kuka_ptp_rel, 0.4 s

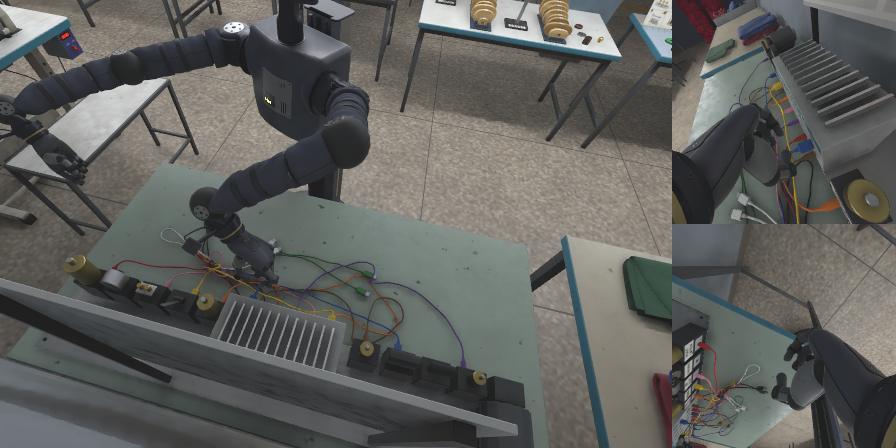R joints 86 29 -80 28 -67 99 -102, 657 -242 154, -24 91 -34, 9 -33 -94, 10, tips 18 29 107, 18 65 108, 6 43 74, -10 41 66, -22 40 59. L joints -58 144 42 97 -90 94 -8, 545 355 145, 28 13 -95, 45 -89 0, 13, tips 17 -27 106, 17 -67 107, 7 -43 74, -10 -40 66, -22 -39 59. Torso joints 654. Base. Camera 684 677 862, -46 -34 -82, -65 76 5

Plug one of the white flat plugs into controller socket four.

R: PTP_REL {A1 0.01, A2 -0.12, A3 -0.01, A4 -0.25, A5 -0.02, A6 0.04, A7 -0.12}
L: PTP_REL {A1 0.00, A2 0.68, A3 0.34, A4 -0.07, A5 2.60, A6 1.65, A7 3.45}
L: GRIP(40.5)
L: SET_thumb({thumb_x -2.2, thumb_y 18.9, thumb_z 14.1})
L: SET_index({index_x -2.3, index_y -24.0, index_z 18.1})
